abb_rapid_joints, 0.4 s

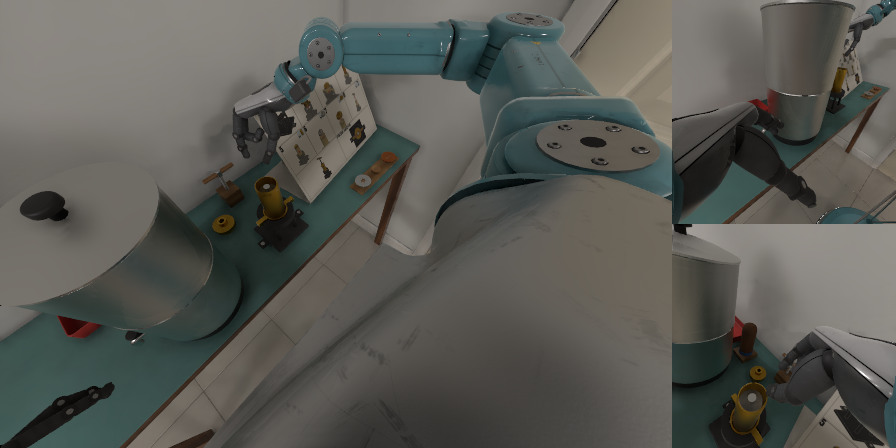R joints 85 72 -78 114 94 -44 20, 494 -230 239, -8 38 -92, 91 41 8, 16, tips 15 25 125, 15 69 126, 6 43 74. L joints -25 57 15 137 86 -50 16, 313 205 152, -22 -63 -75, -94 33 0, 96, tips 15 12 123, 21 -106 124, 4 -106 125. Torso joints 269. Base. Camera 129 -52 569, 35 -40 -85, -76 -65 0
T_ROB_R: MoveAbsJ [85.2,72.4,-78.0,113.7,93.8,-44.4,19.9], vmax, fine, tool0;
T_ROB_R: g_MoveTo 15.8;
T_ROB_R: Set_thumb [15.3,25.3,124.6];
T_ROB_R: Set_index [15.1,68.9,126.0];
T_ROB_R: Set_middle [6.4,43.3,74.1];
T_ROB_L: MoveAbsJ [-24.8,56.7,14.9,137.1,86.1,-50.1,16.1], vmax, fine, tool0;
T_ROB_L: g_MoveTo 96.0;
T_ROB_L: Set_thumb [15.1,12.0,123.1];
T_ROB_L: Set_index [21.2,-105.6,124.2];
T_ROB_L: Set_middle [4.1,-106.2,125.3];
Set_torso [268.6];
Set_base [0.0,0.0,0.0];

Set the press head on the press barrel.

T_ROB_R: MoveAbsJ [87.9,67.1,-76.5,106.7,100.3,-52.5,-0.4], vmax, fine, tool0;
T_ROB_R: g_MoveTo 15.7;
T_ROB_R: Set_thumb [15.2,24.7,124.6];
T_ROB_R: Set_index [15.1,68.5,126.0];
T_ROB_R: Set_middle [6.3,43.5,74.0];
T_ROB_L: MoveAbsJ [-24.8,56.7,15.0,137.1,86.1,-50.1,16.1], vmax, fine, tool0;
Set_base [-0.1,-0.2,0.0];
